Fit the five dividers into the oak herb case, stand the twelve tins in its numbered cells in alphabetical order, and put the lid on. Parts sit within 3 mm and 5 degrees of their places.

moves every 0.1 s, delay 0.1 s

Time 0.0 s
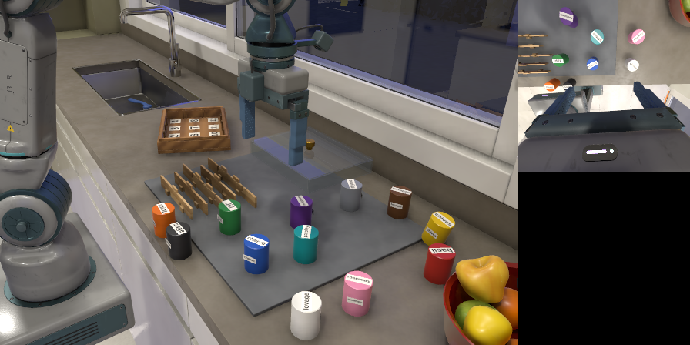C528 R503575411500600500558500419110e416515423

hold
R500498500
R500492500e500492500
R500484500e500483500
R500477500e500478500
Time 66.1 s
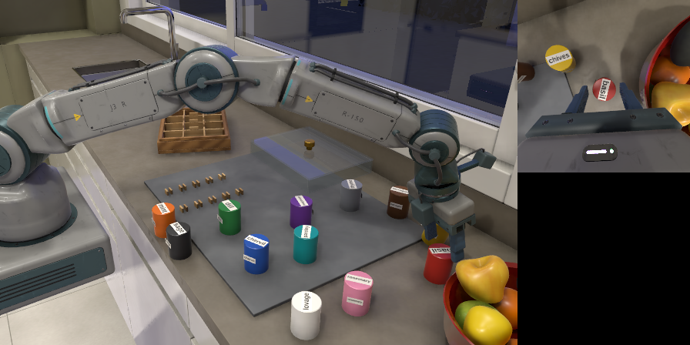C528 R582629416529595511535500406058e480552425

R499511501
hold
R500500500
R500500500500500500476
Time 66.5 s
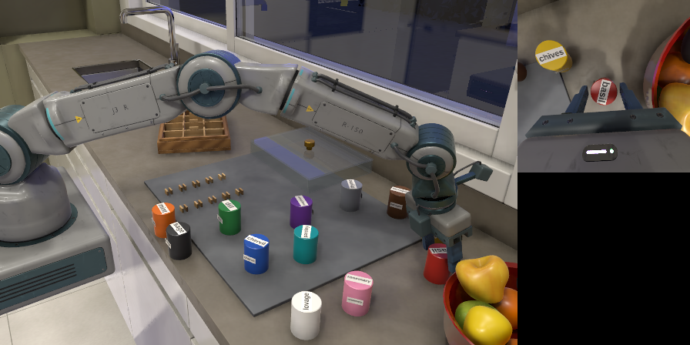C528 R582632416529595511535500406058e481553425

R500500500
hold
hold
R500498500
R500489500
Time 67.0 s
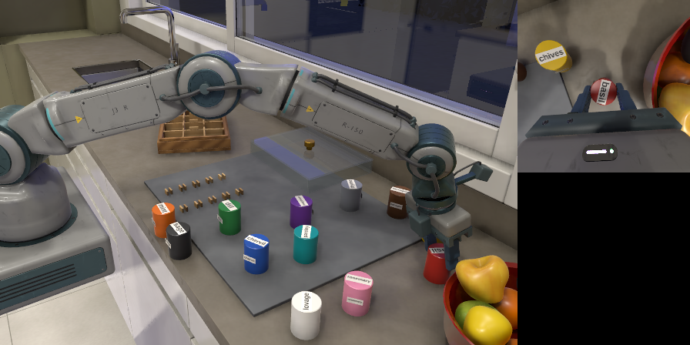C528 R582632416529595511535500406045e481553425

R500478500
R499471500
R499471500
R500481500
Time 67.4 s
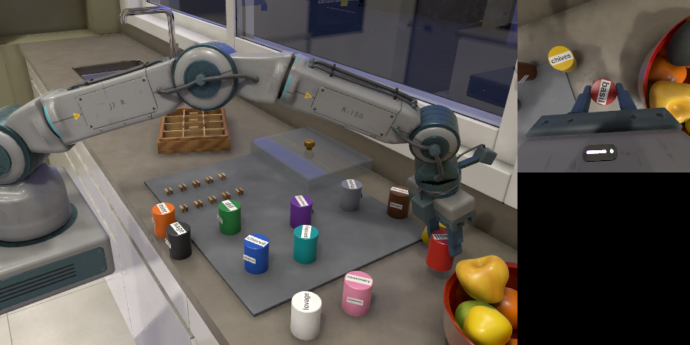C528 R581621416529595511535500406045e479549425

R500493500
hold
hold
R497481502
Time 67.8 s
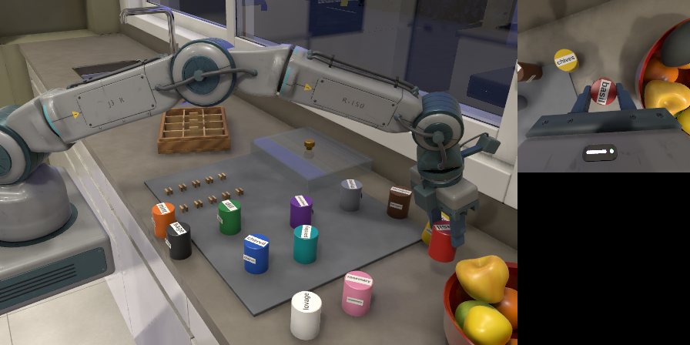C528 R581619416529595511535500406045e479549425

R494465506500499500500
R481467518500498500500
R467484531500497500500e474449524
R459493540500496500500
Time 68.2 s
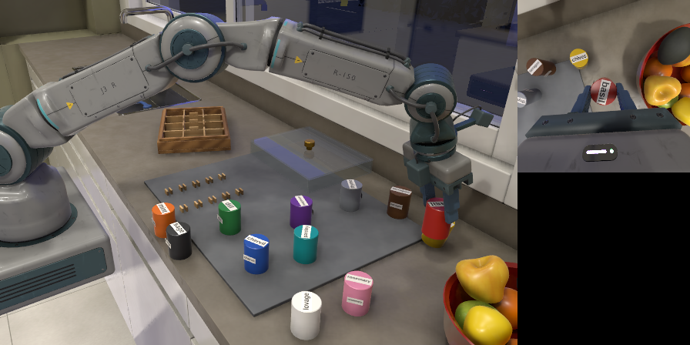C528 R574608423529595512537500407045e472534430

R457497542500495500500
R458499542500495501500
R459500541500496501500
R458500542500496501500
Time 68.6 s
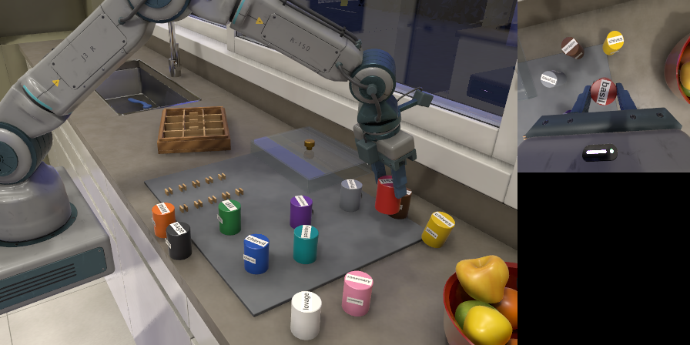C528 R556607441529595514543500410045e459517439

R458500542500496501500
R458500541500495500500
R459501542500495500500
R458500541500496501500
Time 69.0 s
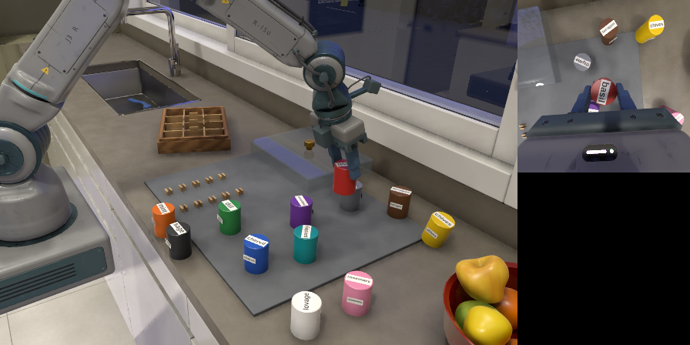C528 R539608459528595515549500413045e447507446

R458499540500496501500
R458498540500495500500
R458498541500495500500
R458499541500496501500
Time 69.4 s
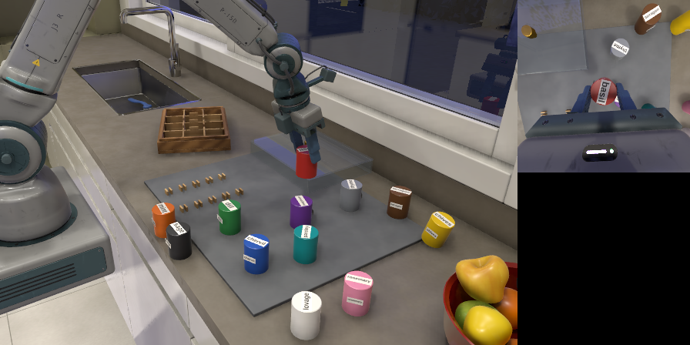C528 R521607477527595517555500416045e435500451

R457501541500496501500
R458501541500496500500
R459500541500496500500
R459500542500495500500
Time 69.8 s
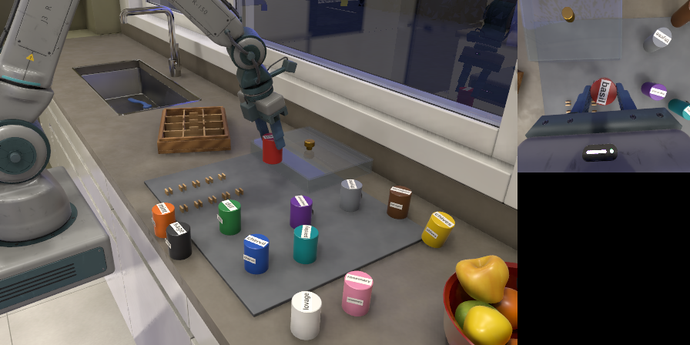C528 R503607494526595518559500419045e425497455

R458500542500495500500
R458500541500496501500
R458500541500496501500
R459500541500495500500
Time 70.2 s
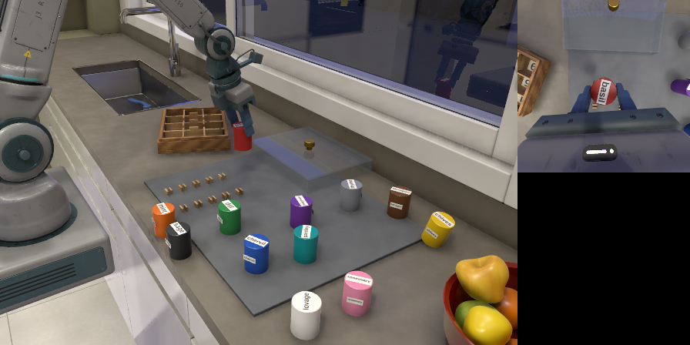C528 R485608512524595520564500423045e417495460

R459500541500495500500
R458500540501496500500
R458500540501496500500
R458500541500495500500
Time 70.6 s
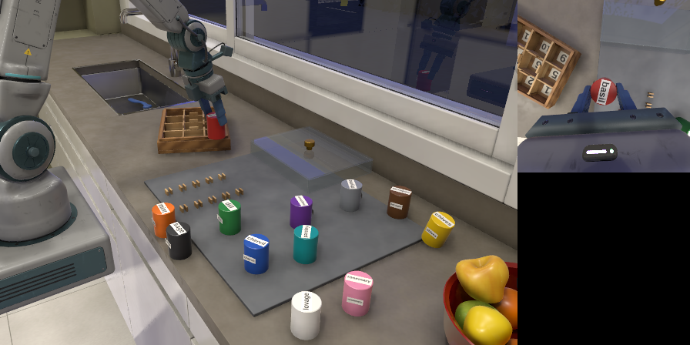C528 R467608529523595522569500428045e410495466

R458500542500495501500e482505519
R458501542500496501500e482506520
R458501540500496500500
R461502538500496500500
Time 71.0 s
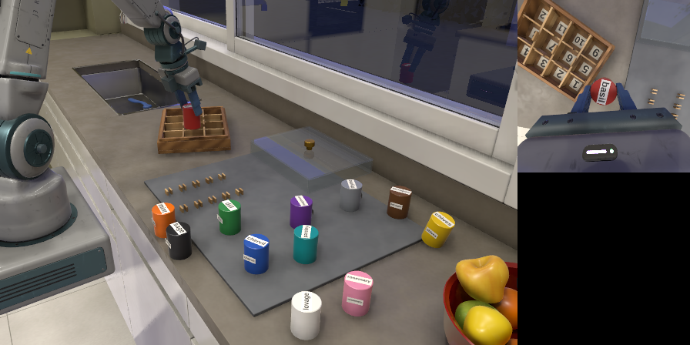C528 R449608547521595523574500432045e402498474

R464504535501496500500
R471506529501497500500
R479506521500498500500
R489504510
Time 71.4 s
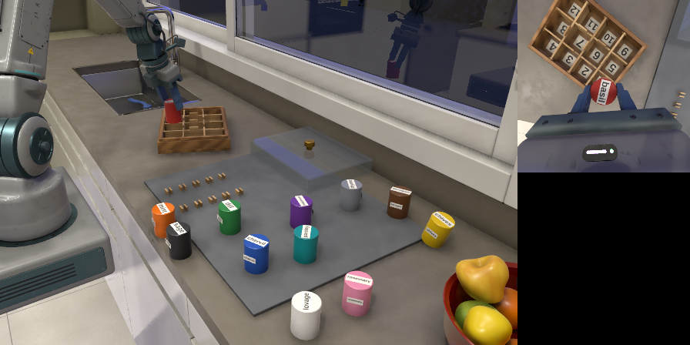C528 R437610560520595524577500436045e398501481

R497501503
hold
hold
R501513500
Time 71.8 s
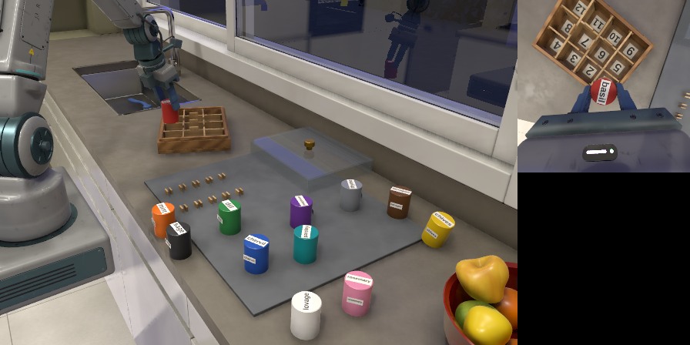C528 R436611561520595524577500436045e398501482

R501527500
R501533499
R501530499
R500524499
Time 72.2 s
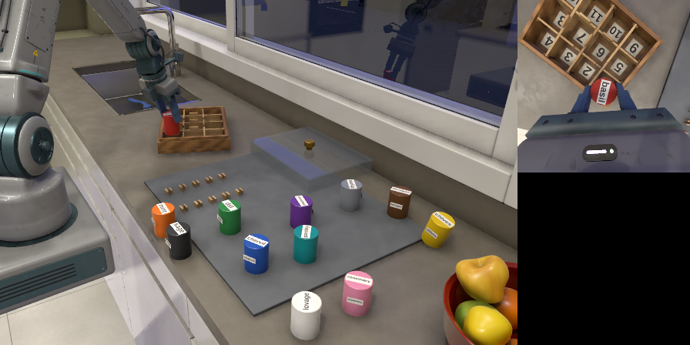C528 R436623560520595524577500436045e399506488

R500519499
R500512500
R499506500
hold
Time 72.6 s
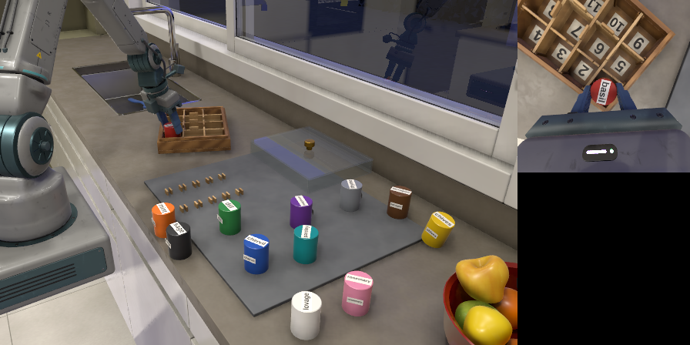C528 R436629560520595524577500436045e400508492

hold
hold
R500500500500500500515
R500500500500500500510
hold
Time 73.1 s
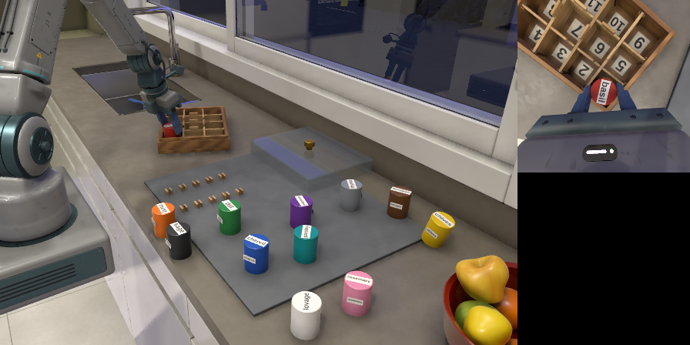C528 R436629560520595524577500436060e400508492

hold
R501497499
R501482498
R502466495
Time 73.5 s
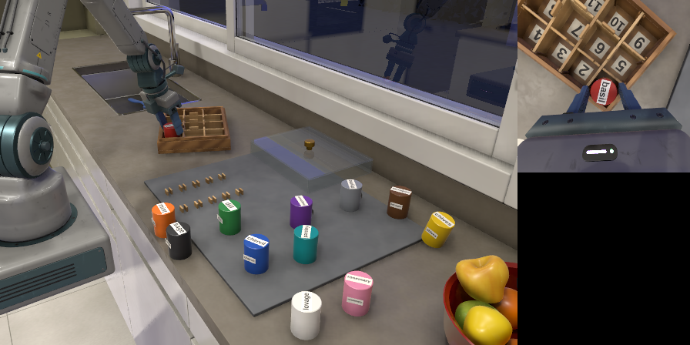C528 R436628560520595523577500436055e399507490

R511467480499500501505
R521479463498501502504
R528491454498501502500
R529497450497501502500
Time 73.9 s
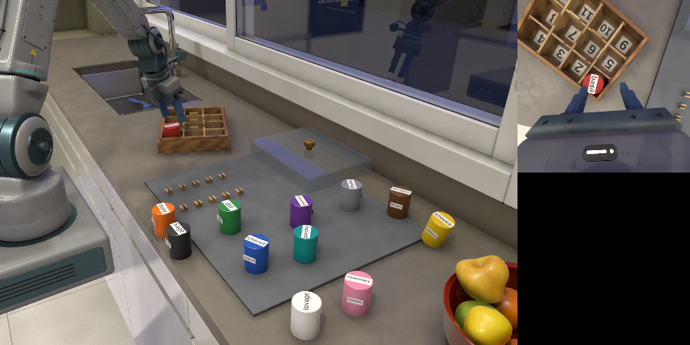C528 R442616550519596522576500435059e403499477

R529500449497502502500
R529500449497502502503
R529500448497501503500
R528500448497501503500
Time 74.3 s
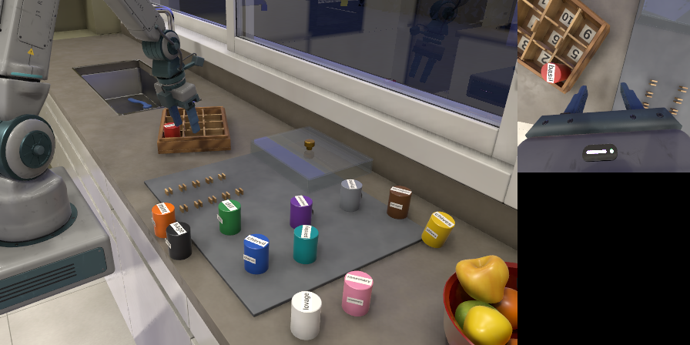C528 R454616528516597518575500434062e409496466

R527500448497502502500
R527499448497502502503
R527499448497502502500
R527500448497502502500
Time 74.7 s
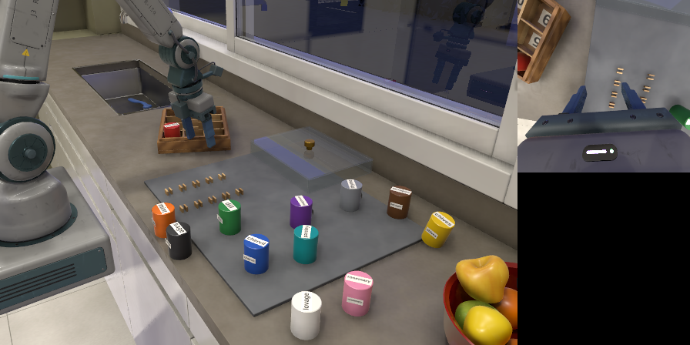C528 R466616506513598514573500432065e414494457

R526501447497501503500
R526500447497501503503
R525500446497501502500
R523500446497502502500
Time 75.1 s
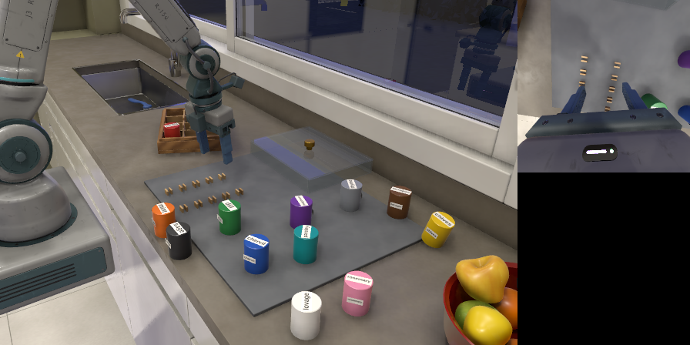C528 R477616483509599510572500431068e418493450

R522500445497502502500
R522500445497502502500
R520500445497501502500
R518500445497501502505
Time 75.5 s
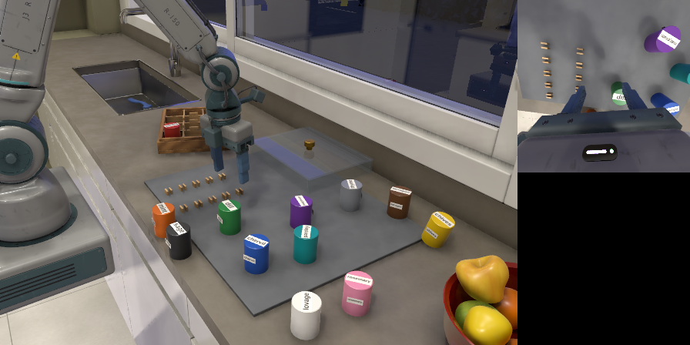C528 R486616460506600506570500429068e423494444

R515500444497502503500
R514501444497502503496
R514504446497501502500
R514506451498501502500e520508492
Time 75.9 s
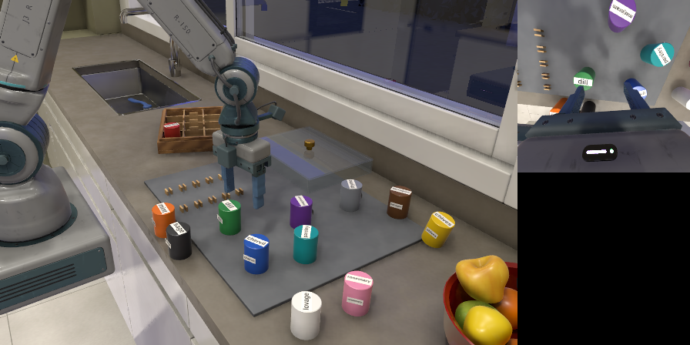C528 R493616436502600502569500428069e430496439

R512509462498501501500
R510509474498501501500
R506505487
hold
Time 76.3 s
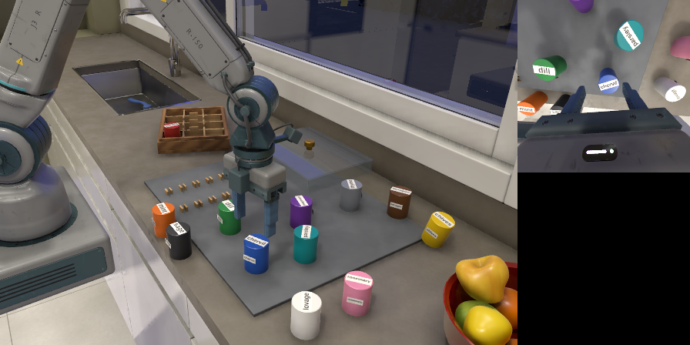C528 R497620421500600500568500427069e437499437

R500500500
hold
R500502500
R500512500
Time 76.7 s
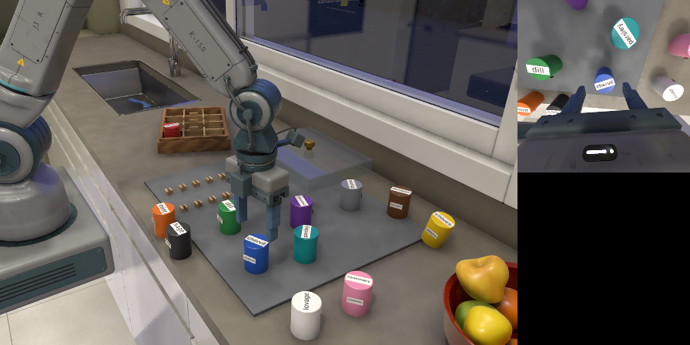C528 R498620421500600500568500427069e437499437

R500522499500500500490
R501525499
R501520499
R499511500
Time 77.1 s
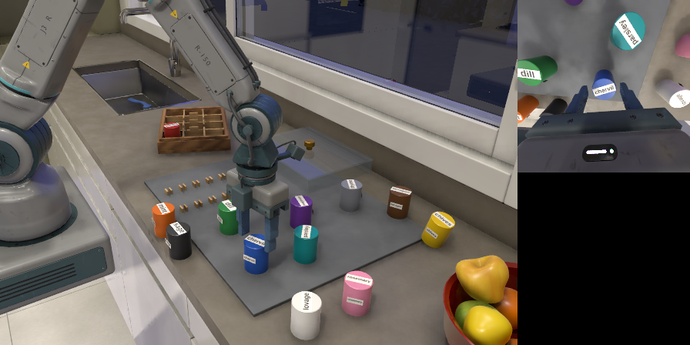C528 R498628421500600500568500427059e443503436

R499504500
hold
R500500500500500500476
hold
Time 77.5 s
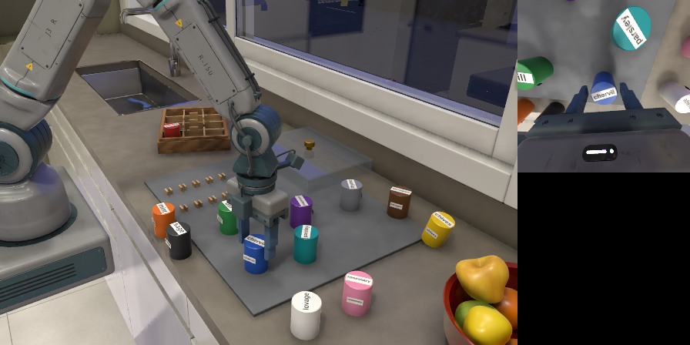C528 R498630421500600500568500427046e444504436

hold
hold
R500498500
R500489500
R500479500
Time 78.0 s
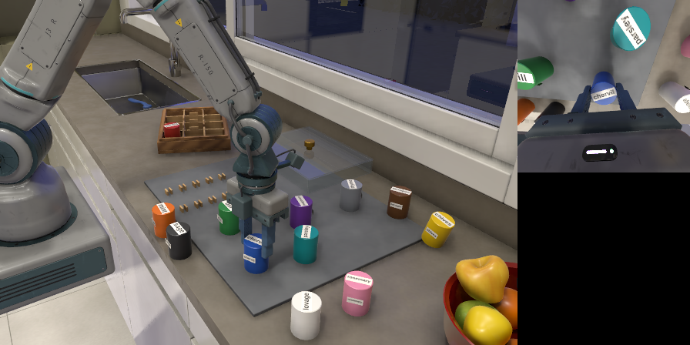C528 R498628421500600500568500427045e442503436

R500472500
R500471500
R500481500
R500493500
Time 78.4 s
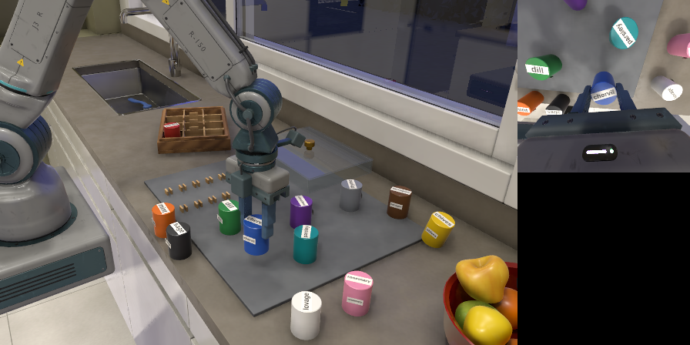C528 R497618421500600500568500427045e435499436

hold
R500500500
R499497501
R498483504
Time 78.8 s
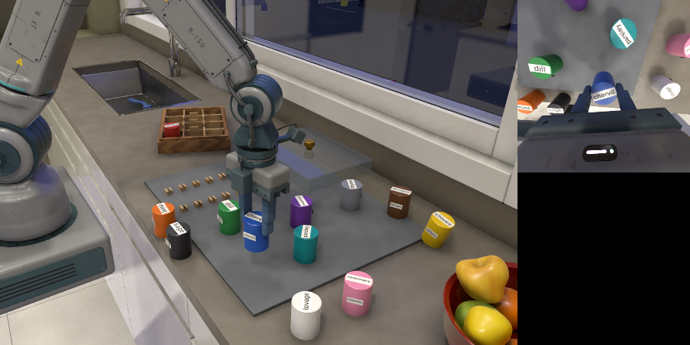C528 R498617421500600500568500427045e435498436

R495470511
R488475528
R481489544
R479498553
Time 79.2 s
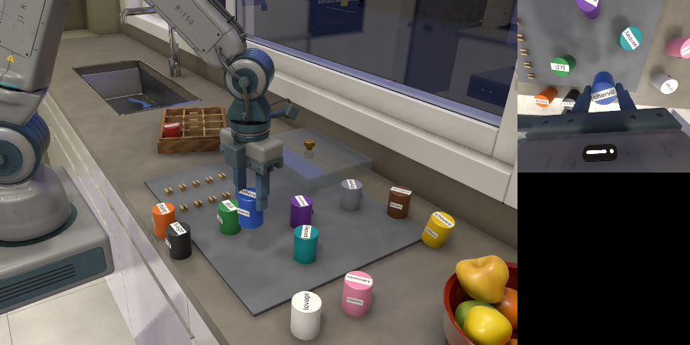C528 R493608432501600500568499427045e425494439

R478499554
R477499553
R477499553
R478500554
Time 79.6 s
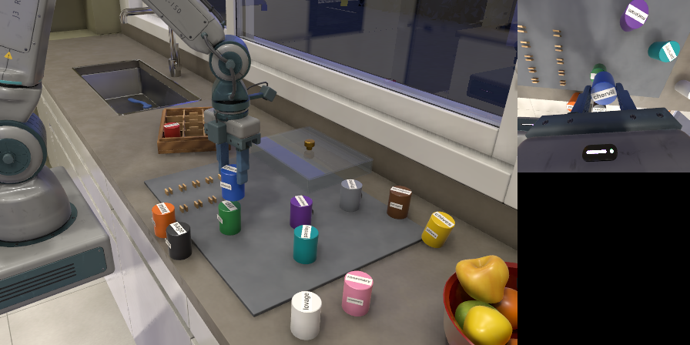C528 R483608455501600499568499427045e418492444

R478500554
R478500553
R477500553
R477500553
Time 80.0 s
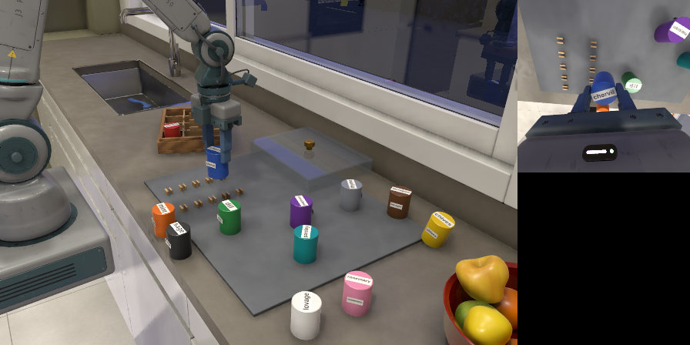C528 R474608478500600500568499427045e414492449

R478500554
R478500554
R478500554
R477500554
